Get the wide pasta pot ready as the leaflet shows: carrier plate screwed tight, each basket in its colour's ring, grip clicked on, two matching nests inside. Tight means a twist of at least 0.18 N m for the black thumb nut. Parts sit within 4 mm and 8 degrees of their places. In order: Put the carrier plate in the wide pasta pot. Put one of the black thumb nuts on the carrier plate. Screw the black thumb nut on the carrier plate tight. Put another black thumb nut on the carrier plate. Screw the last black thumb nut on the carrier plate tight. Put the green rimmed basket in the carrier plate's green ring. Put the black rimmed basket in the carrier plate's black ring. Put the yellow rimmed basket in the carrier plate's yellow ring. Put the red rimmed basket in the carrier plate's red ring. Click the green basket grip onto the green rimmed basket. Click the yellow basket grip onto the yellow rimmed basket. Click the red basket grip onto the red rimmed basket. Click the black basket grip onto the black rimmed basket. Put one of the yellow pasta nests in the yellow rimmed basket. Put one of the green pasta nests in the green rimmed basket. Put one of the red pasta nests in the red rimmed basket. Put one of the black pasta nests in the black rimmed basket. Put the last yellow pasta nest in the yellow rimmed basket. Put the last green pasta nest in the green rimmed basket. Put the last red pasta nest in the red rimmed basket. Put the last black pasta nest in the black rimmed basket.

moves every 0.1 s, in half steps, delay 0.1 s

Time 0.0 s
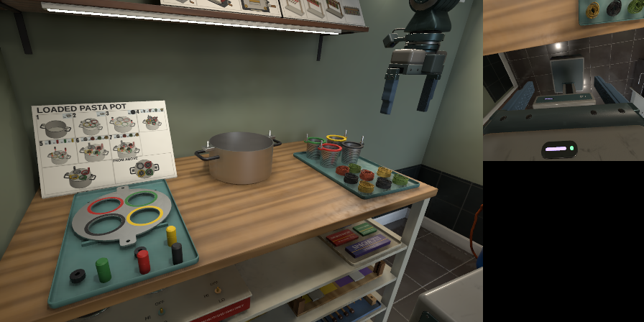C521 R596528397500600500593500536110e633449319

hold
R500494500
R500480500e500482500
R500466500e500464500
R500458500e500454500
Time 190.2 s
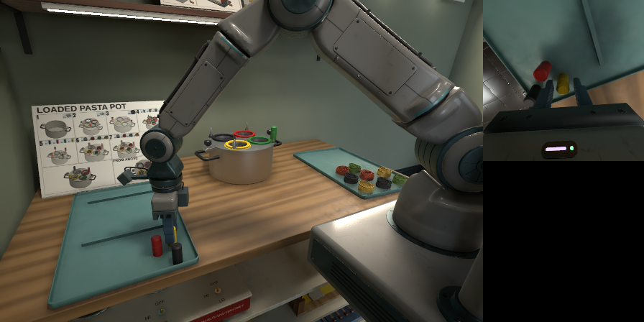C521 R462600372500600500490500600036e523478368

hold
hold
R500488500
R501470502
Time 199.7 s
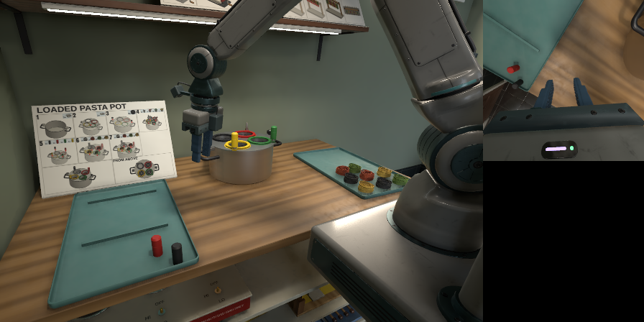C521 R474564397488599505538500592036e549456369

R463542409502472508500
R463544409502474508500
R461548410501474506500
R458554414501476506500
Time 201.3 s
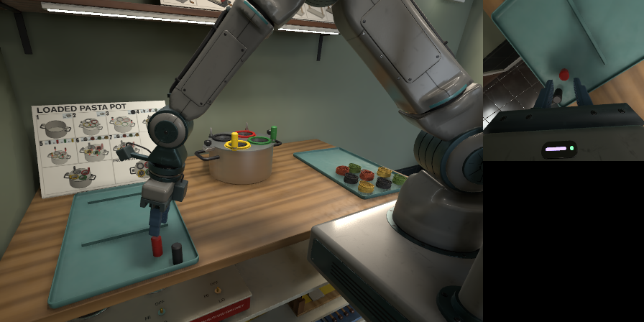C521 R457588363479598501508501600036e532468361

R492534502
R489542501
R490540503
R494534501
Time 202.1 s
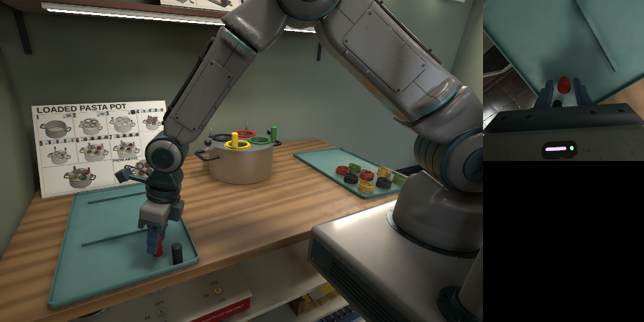C521 R455601363479598501508501600036e524476361

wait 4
R501498502
hold
hold
hold
R501500502500500500464
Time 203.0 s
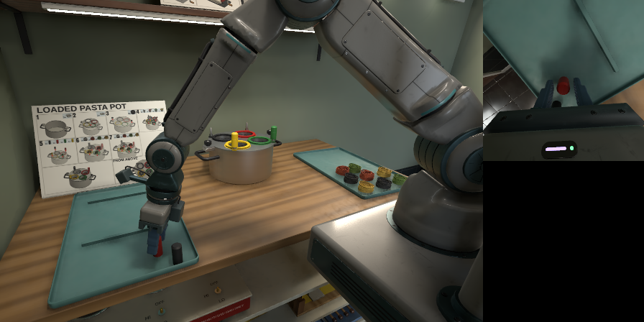C521 R455601363479598501508501600036e524476361

hold
hold
hold
R500488500
R500468500
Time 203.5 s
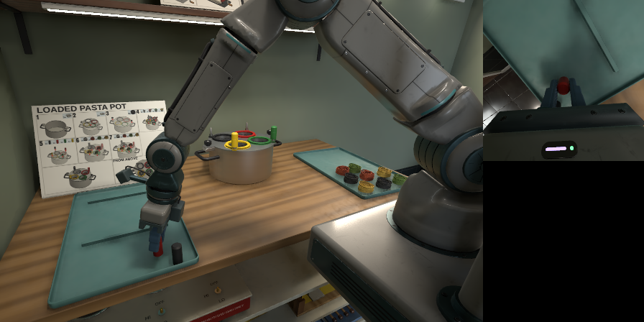C521 R455601363479598501508501600021e525475361

R511446513
R531430536500502500500
R550428562500508500500
R561434575497512499500
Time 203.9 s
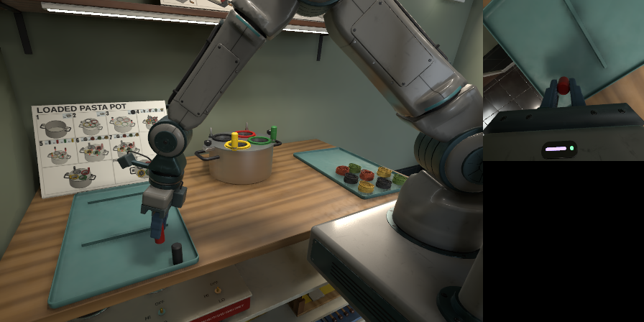C521 R458589368478598501509500600021e534466365

R565444580497516499500e562452528
R564452582497520499500
R566456581497522499500
R565460584496524497500
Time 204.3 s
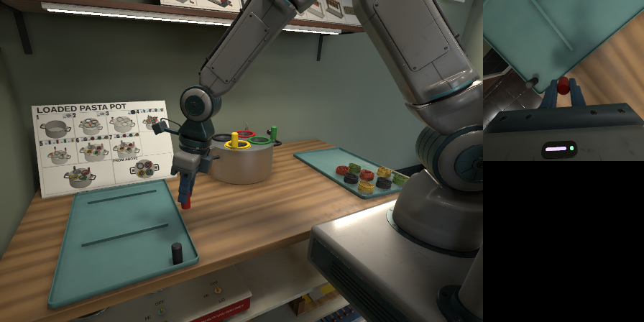C521 R472578385479598502522502598021e547457371

R564466587497524499500
R565470588497524499500
R566474590497524499500
R564474596497524499500
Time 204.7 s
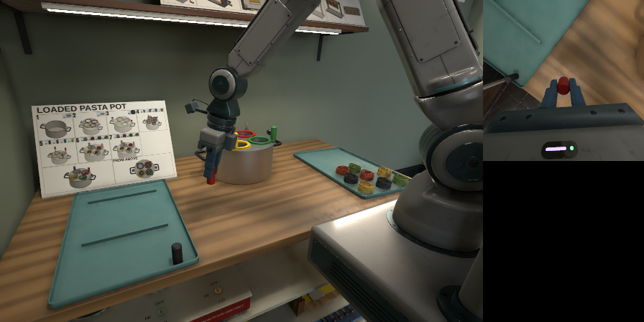C521 R485571403480598504538504592021e557452376

R562478596497524499500
R559480598498524501500
R557484599498524501500
R554486603500524500500
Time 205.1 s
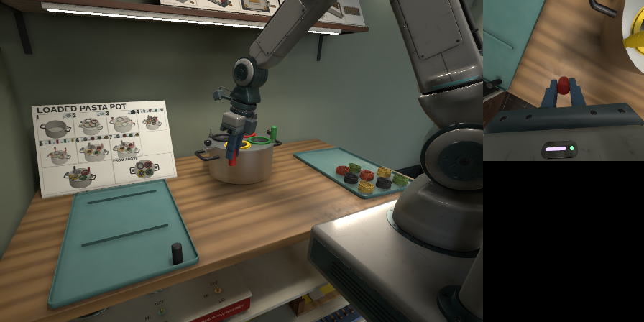C521 R498566423480598505553506584021e564451381

R551488604502524499500
R547488606502524499500
R542488609502524499500
R540488610502524499500
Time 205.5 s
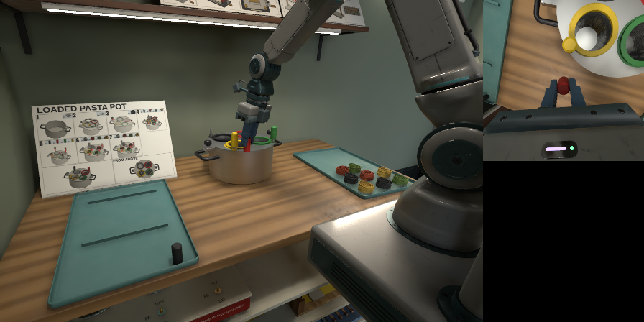C521 R508563445482598509567506574021e566453388

R535490610504524498500
R529490610504524498500
R521488612504524498500
R513486614504522498500
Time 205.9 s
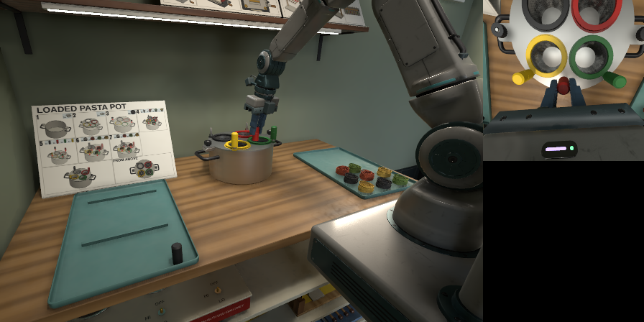C521 R515561468485598513579504561021e564459398

R507484615504522498500
R498482614504520498500
R486478613504518498500
R475478610504514498500
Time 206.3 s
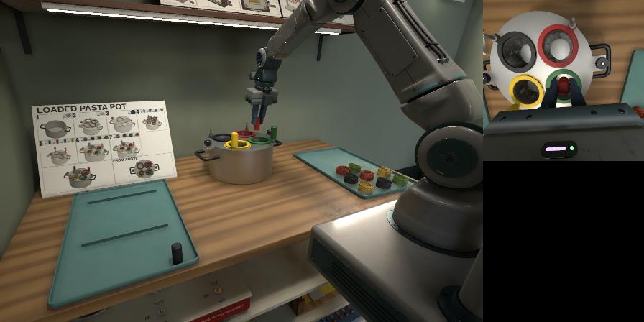C521 R515558492489598517587502549021e559470410

R467480598504510498500
R464484582
R469492555
R481506529
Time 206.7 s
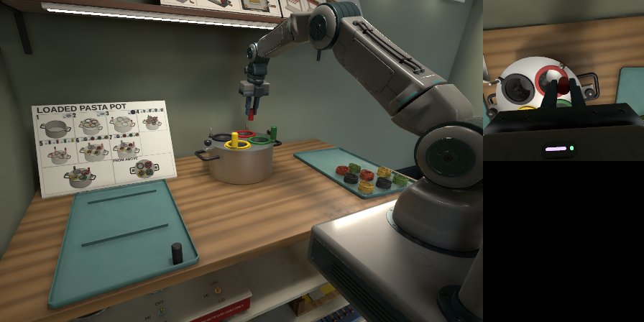C521 R509554511491598519590500543021e554488422

R491512509
hold
hold
R500498500
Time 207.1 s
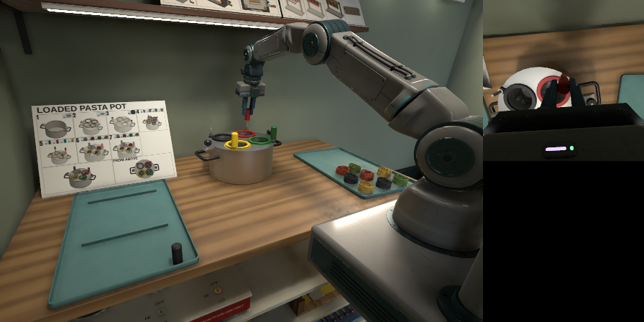C521 R507556513491598519590500543021e553490424

hold
R500502500500502500500
R500506500
R503510501
R503510501
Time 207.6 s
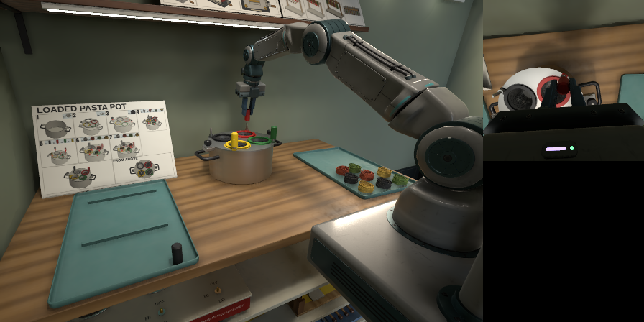C521 R507556513491598519590500543021e553490424

R503510501
R500510500
R500510500
R500508500
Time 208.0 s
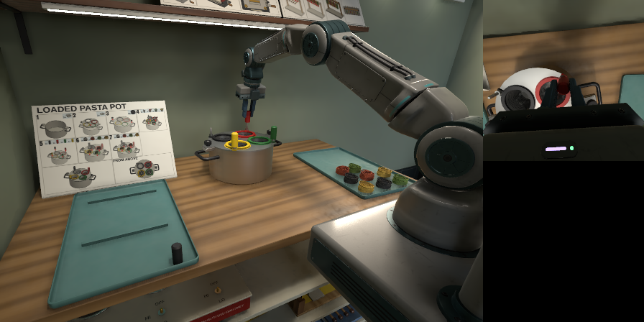C521 R507559513491598519590500543021e553490424

R500506500
R500504500
hold
hold
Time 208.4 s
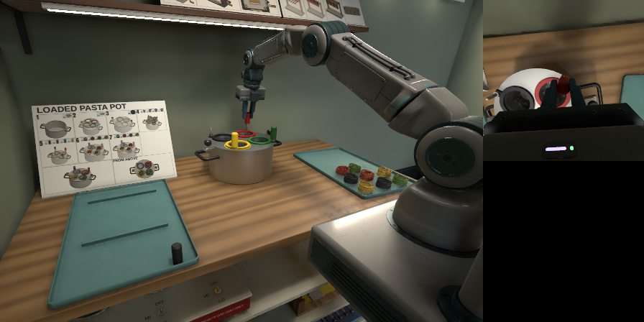C521 R507560513491598519590500543021e553491424

R499498498
R499504498
R500516500
R500522500
R500520500
